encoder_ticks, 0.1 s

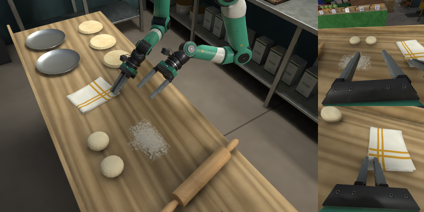R joints -38 -2 100 -27 -53 -145, 388 -4 21, 76 15 -63, 19 -98 0, 15. L joints -23 -30 138 -37 -52 -141, 322 189 143, 90 13 -41, 15 -99 0, 68. Torso joints 345. Base. Camera 665 839 825, -36 -59 -72, -85 53 0
1612,2021,3184,1743,1446,399,15,1790,1706,3617,1627,1461,442,68,345,0,0,2048

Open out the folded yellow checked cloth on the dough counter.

1617,2020,3185,1738,1443,406,8,1790,1705,3617,1627,1461,442,68,345,0,0,2048
